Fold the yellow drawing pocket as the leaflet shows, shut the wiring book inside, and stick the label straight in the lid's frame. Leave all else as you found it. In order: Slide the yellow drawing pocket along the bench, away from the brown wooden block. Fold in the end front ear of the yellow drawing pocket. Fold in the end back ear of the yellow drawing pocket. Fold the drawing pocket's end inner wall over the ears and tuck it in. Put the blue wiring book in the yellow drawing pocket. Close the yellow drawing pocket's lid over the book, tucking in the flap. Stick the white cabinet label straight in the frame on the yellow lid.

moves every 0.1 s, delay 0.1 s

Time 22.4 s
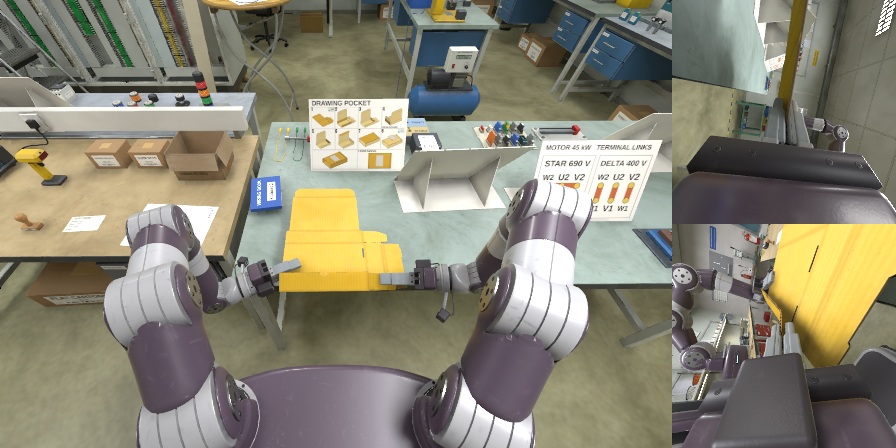C550 R528661335404526511528587540007e579579317 L475667349590501544501400501006e423598322 E500550

R499502500490499499500
hold
R499500498501499500500
R499496495521498503500
R499493491541496506500
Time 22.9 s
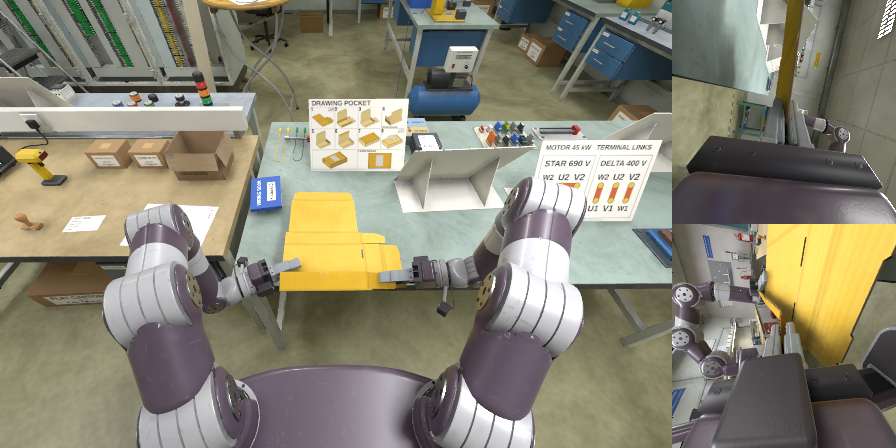C550 R528662335404528507529592528008e578579318 L475667349590502544502400502007e423597322 E500550

R500493490550494508500
R500494490551492510500
R500496490550490509500
R500497491549490507500
R499498491544491504500
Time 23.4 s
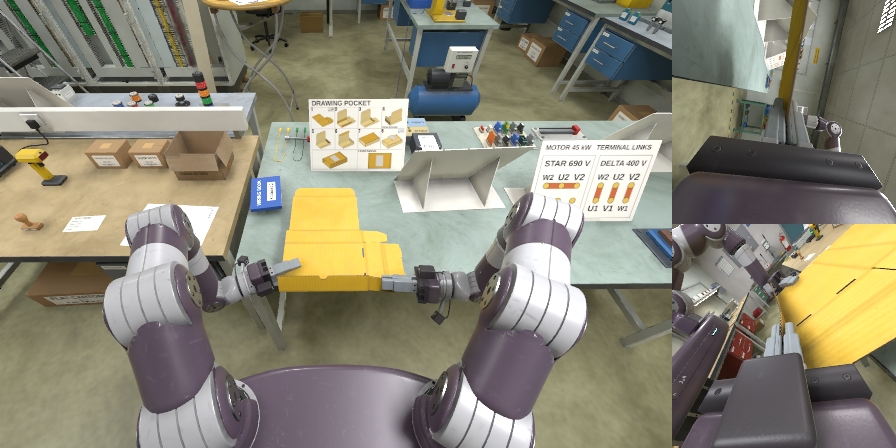C550 R529660331401506509510542590006e583588318 L475666349591501542501400500006e422598322 E500550

R498498491535492503528
R498499494520495501500
hold
R500499499
R504499499501500501500
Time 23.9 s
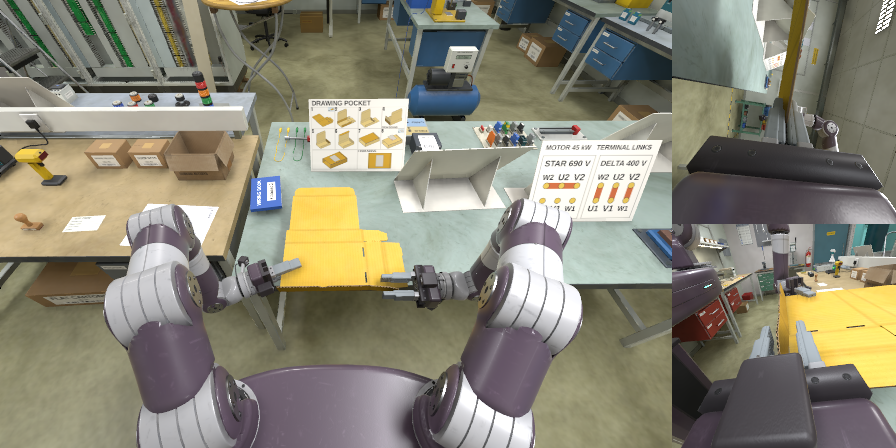C550 R528659328400500499499493600034e582591319 L475666349591500542500400500006e423598322 E500550

R519499498502500501500
R533499498503500500500
R527499498503500500500
R511499499
hold
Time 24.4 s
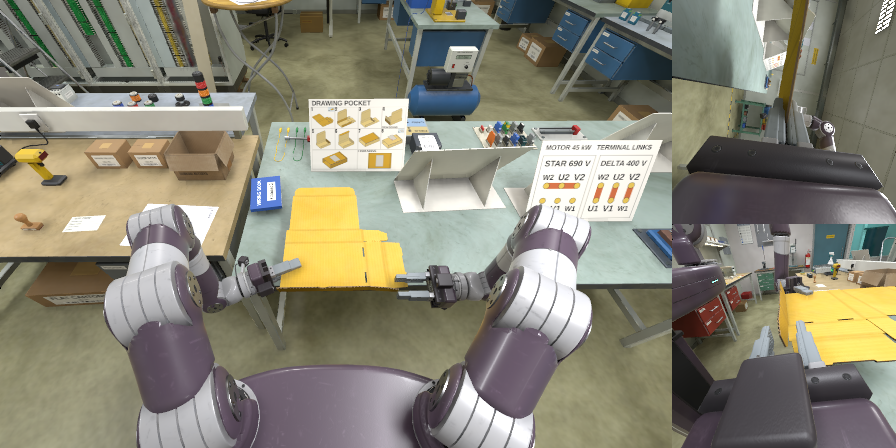C550 R538659328400500499499489599034e588592316 L475666349591500542500400500006e422598322 E500550

hold
hold
hold
R509497511489499500500
R516494524476499499500
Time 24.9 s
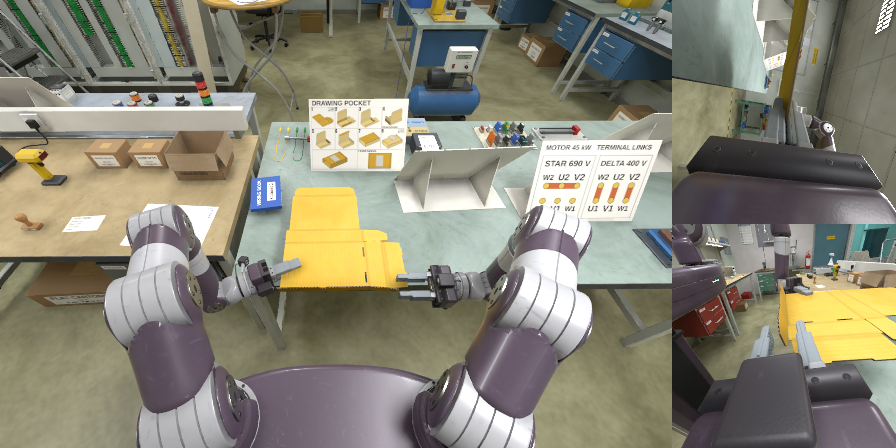C550 R538659328400500499499489599034e589593316 L475666349591500542500400500006e423598322 E500550

R516491533464499499500
R513489537457500499500
R510490540453500499500
R507494542452501499500
R501503543454501500500
